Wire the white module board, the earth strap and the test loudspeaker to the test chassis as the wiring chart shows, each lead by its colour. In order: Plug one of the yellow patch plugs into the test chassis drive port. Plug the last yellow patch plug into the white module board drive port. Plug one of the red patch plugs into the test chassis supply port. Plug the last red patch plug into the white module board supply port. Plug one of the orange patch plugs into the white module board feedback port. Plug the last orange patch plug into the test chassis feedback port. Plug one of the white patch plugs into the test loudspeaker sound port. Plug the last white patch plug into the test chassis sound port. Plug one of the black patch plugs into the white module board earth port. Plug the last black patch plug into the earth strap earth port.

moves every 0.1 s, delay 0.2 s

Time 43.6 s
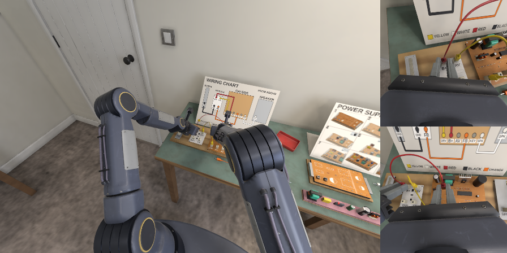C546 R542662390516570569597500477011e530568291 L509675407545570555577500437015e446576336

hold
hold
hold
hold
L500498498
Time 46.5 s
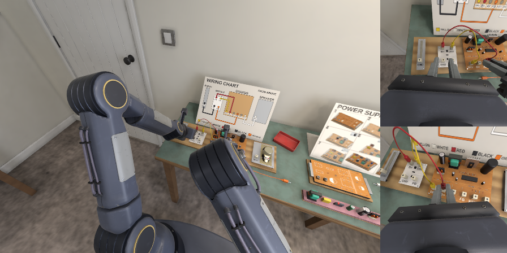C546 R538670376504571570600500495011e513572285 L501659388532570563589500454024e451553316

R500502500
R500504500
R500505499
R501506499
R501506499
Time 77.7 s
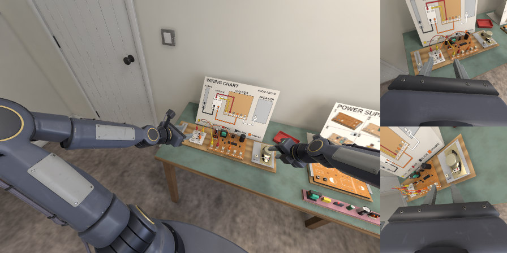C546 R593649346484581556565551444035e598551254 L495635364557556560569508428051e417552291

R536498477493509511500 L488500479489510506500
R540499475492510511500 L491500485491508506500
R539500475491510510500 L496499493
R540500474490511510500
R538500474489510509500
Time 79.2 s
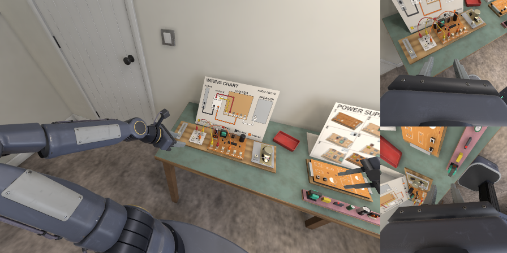C546 R644647314459588523506528404035e614565252 L489635353558571540556501417051e412552279

hold
hold
R499499500 L498500499
hold
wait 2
B501498500
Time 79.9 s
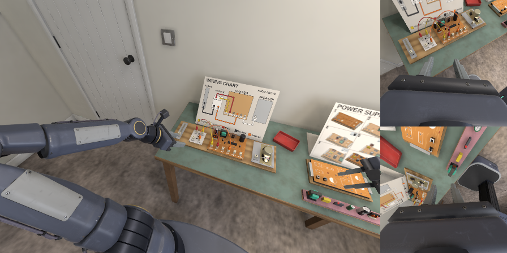C546 R644647314459588523506528404035e614565252 L489635353558571540556501417051e412552279

B504491500
B509480500
B514469501
B517461501
L501499499 B520454500
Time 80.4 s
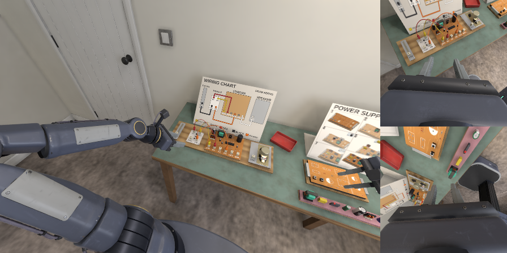C546 R645647314460588523506528404035e614565252 L489635353559570540556500417051e411552279

B523448500
B526442501
B526441501
R499499499 B527440501
B526441501
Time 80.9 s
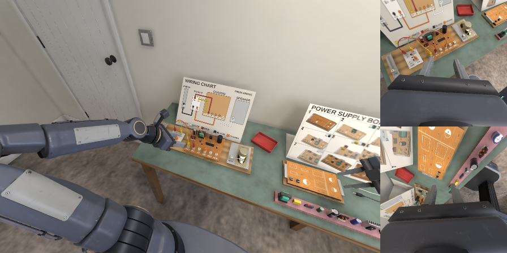C546 R644647314459588523506528404035e611565252 L489635353558571540556501417051e408552278

B525444501
B523449501
B520455500
B516464500
B511474500
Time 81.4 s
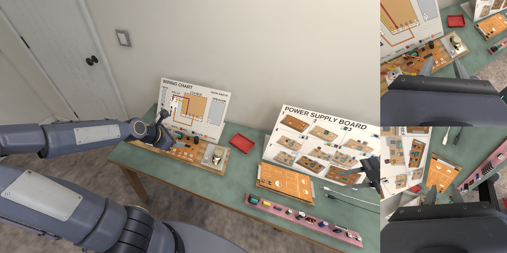C546 R644647314459588523506528404035e611565252 L488635353558571540556501417051e409552278

B507484500
hold
hold
hold
hold
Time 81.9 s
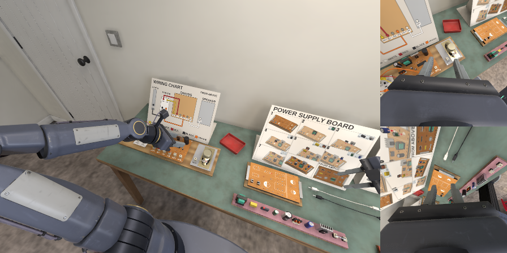C546 R643647314459588523506528404035e614564252 L488635353558571540556501417051e411552278

R500501500
R500508500498503503500
R500517502496506507500
R502526504495509510500
R503531506494510512500
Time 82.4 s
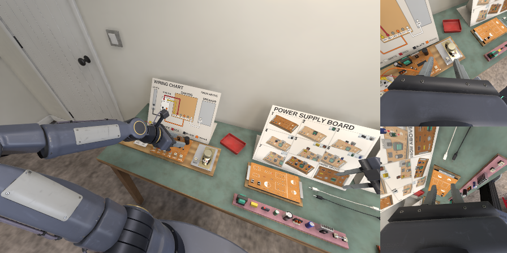C546 R644650315457587523502526403035e615566253 L489635353558571540556501417051e412552279

R504536506493511513500
R503537506493512513500
R503534505493512513500
R502527504494511513500
R501520503495509511500
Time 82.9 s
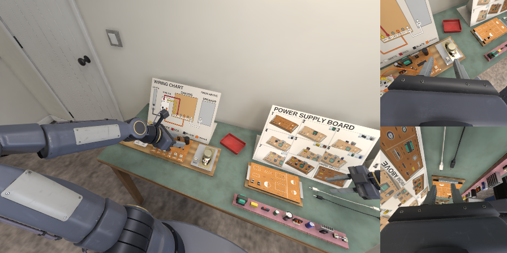C546 R646668318442578522478511403035e624584261 L489635353558571540556501417051e412552278

R500512502496507508500
R500505501498504504500
hold
R499499499
hold
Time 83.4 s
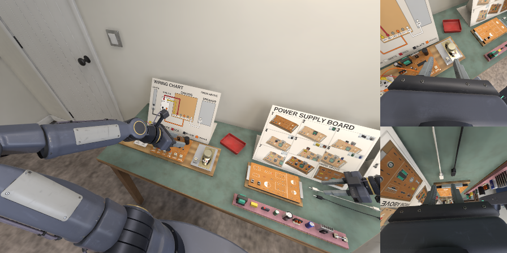C546 R647676319434571525465500406035e629599264 L489635353558571540556501417051e412552278

R499500500500500500489
R496505503500501500500
R492511505
R492515505500501500500
R494517504
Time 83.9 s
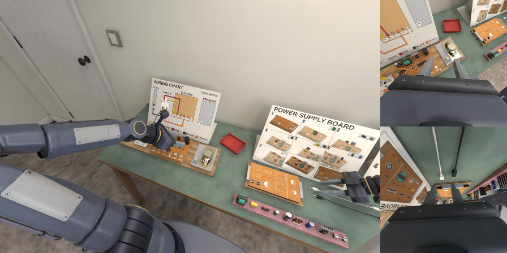C546 R645678320434571525464500407030e629599265 L489635353558571540556501417051e412552278

R497515502
R499511500
R500505499501501499500
hold
R499499499500500500500
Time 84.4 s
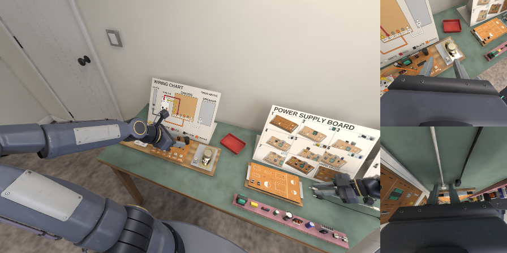C546 R644686322434571526463500407024e629604266 L489635353558571540556501417051e412552278

R499500499500500500476
R499500499500500500500
hold
hold
hold
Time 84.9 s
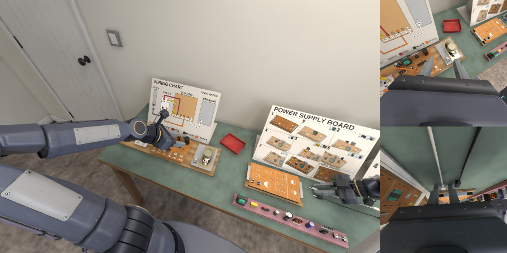C546 R644686322434571526463500407011e629603266 L489635353558571540556501417051e412552279

hold
R500498500
R500489499
R501476499500499499500
R504463498502496497500
R507455497503493495500
R509451495505489493500
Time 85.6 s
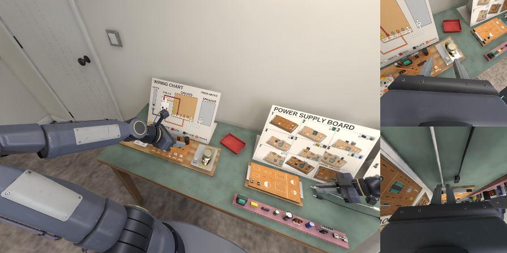C546 R644681322435571526463500407011e628600265 L489635353558571540556501417051e412552278

R509449494506487492500
R509449495506486490500
R509451496506487489500
R508452497507488489500
R507452497508488488500
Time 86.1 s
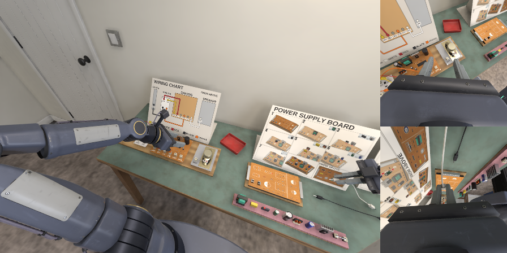C546 R650653319442579520486514402011e623583262 L489635353558571540556501417051e412552279

R503455498508488488500
R497459498508489488500
R491462499508489488500
R485462501509488488500
R478470502508489489500
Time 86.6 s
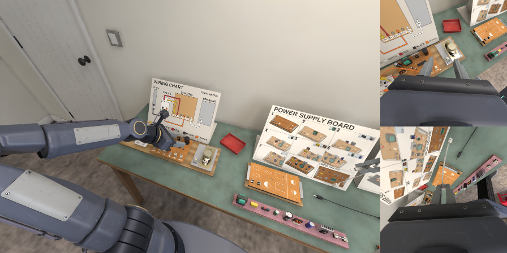C546 R652631318454587520509528404011e617571258 L489635353558571540556501417051e412552278

R472475504509489488500
R466481507509488488500
R462485509509488489500
R459490509509488490500
R458494507509488490500
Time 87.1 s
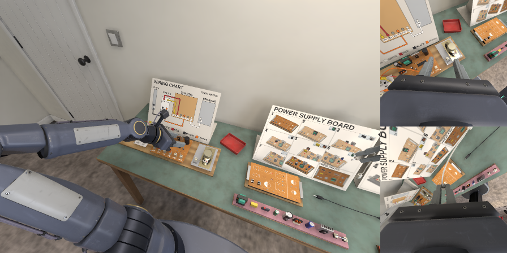C546 R637616321471591528540538416011e602552245 L489635353558571540556501417051e412552279

R455496507509488490500
R453497508509488490500
R452498511509487490500
R454499512508487491500
R453498512507487491500
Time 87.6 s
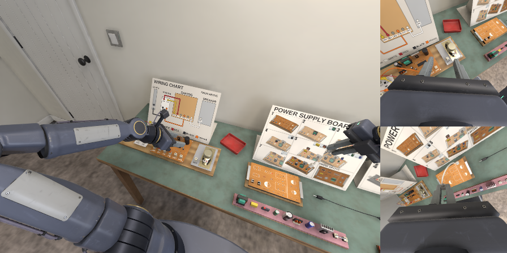C546 R613613326481591538565541435011e591544234 L489635353558571540556501417051e412552279

R451497510507486491500
R451496509507486491500
R452496508506487491500
R452497509505486491500
R452498509505486491500
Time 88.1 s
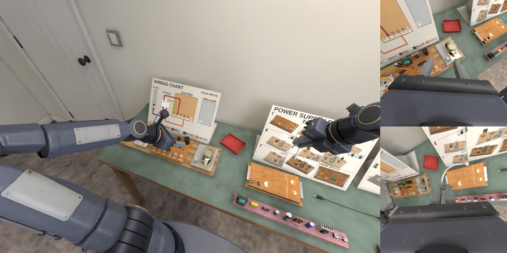C546 R590613332485588545583536457011e587542231 L489635353558571540556501417051e412552279

R451499509504487491500
R449498509504487491500
R450497510504486490500
R454497509503486490500
R453497508503487490500
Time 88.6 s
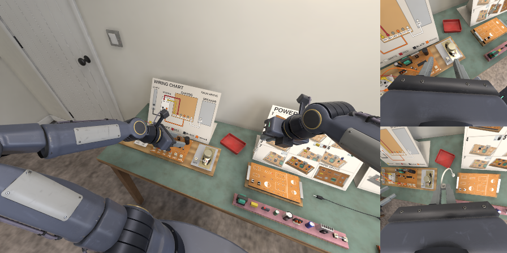C546 R560612338489586549597520485011e585541237 L489635353558571540556501417051e412552279

R451497508503487490500
R451498508503487489500
R452499509503488489500
R454498509503488489500
R455497509502489489500e479504530
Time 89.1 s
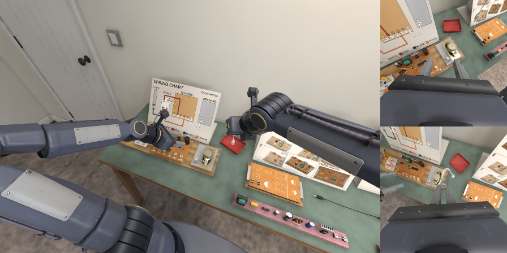C546 R537611343494586551600502509011e580541248 L489635353558571540556501417051e412552279

R460497507502491490500e479505527
R465499506501494492500
R470499504500497495500
R478500502499500497500
R486500500498501498500
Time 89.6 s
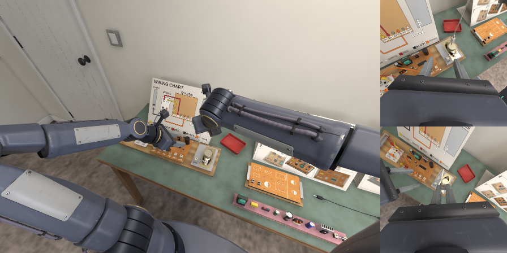C546 R514610348501585553595483526011e568543263 L489635353558571540556501417051e412552278

R491500500498501499500
hold
R499500499
hold
hold
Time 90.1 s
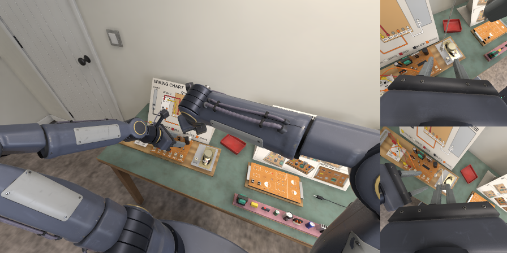C546 R506611349504586550595480526011e561545268 L489635353558571540556501417051e412552278

hold
hold
R502499498
L501499498
hold
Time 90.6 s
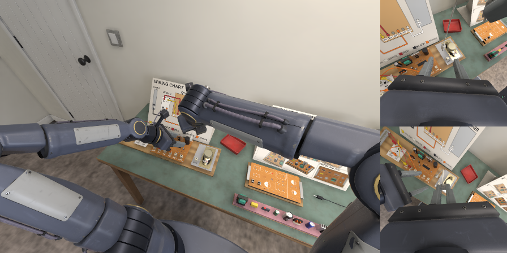C546 R506611349504586551595480526011e561545268 L489635353558571540556501417051e412552278

R501499498
L501499499
hold
hold
hold
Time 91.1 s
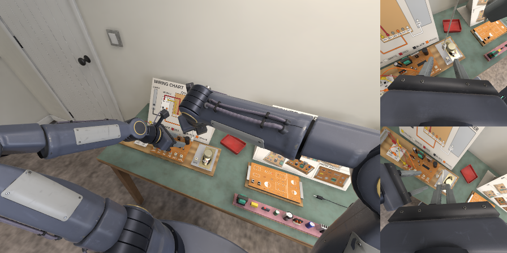C546 R506611349504586551595480526011e561545268 L489635353558571540556501417051e412552278

hold
hold
hold
hold
hold
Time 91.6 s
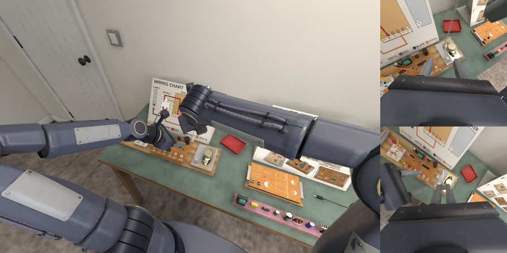C546 R506611349504586551595480526011e561545268 L489635353558571540556501417051e412552279

hold
hold
hold
L508503503
L516506507499500501497
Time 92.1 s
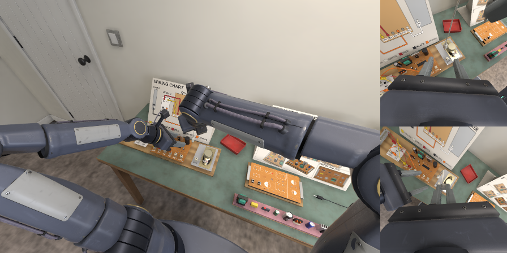C546 R506611349504586551595480526011e561545268 L489635353558571540556501417051e412552279

L520508510499500502507
L521509510499500502490e514500528
L519510509500501502500e511503528
L516511507e511503524
L512510506500500501487
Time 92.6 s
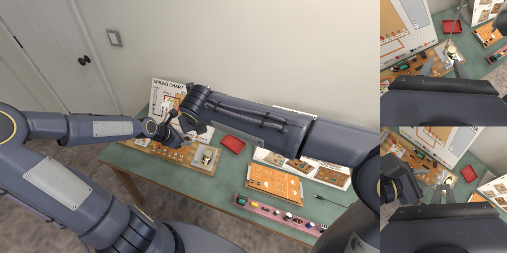C546 R506611349504586551595480526011e561545268 L497639357557572539556500417051e418551289

L509508504
L506505502
hold
hold
L500499499500500500462
